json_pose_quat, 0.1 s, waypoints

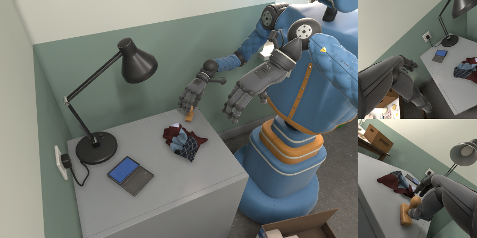R 534 -178 66, 44 25 -87, 75 43 50, 47, tips 17 15 124, 26 79 125, 6 79 124, -15 79 121. L 551 184 371, 0 0 -100, -100 0 0, 96, tips 17 13 122, 29 -106 123, 6 -107 125, -18 -107 121. Camera 939 585 824, -30 -65 -69, -91 41 1
{"right": {"position": [0.534, -0.178, 0.066], "rotation": [0.131, 0.483, 0.836, 0.224], "gripper": 0.047, "thumb": [0.017, 0.015, 0.124], "index": [0.026, 0.079, 0.125], "middle": [0.006, 0.079, 0.124], "ring": [-0.015, 0.079, 0.121]}, "left": {"position": [0.551, 0.184, 0.371], "rotation": [0.001, 0.707, -0.707, -0.001], "gripper": 0.096, "thumb": [0.017, 0.013, 0.122], "index": [0.029, -0.106, 0.123], "middle": [0.006, -0.107, 0.125], "ring": [-0.018, -0.107, 0.121]}}

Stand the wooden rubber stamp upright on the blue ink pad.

{"right": {"position": [0.535, -0.179, 0.065], "gripper": 0.037, "thumb": [0.017, 0.021, 0.124], "index": [0.026, 0.074, 0.125], "middle": [0.006, 0.074, 0.124], "ring": [-0.016, 0.075, 0.121]}, "left": {"position": [0.551, 0.183, 0.371]}}
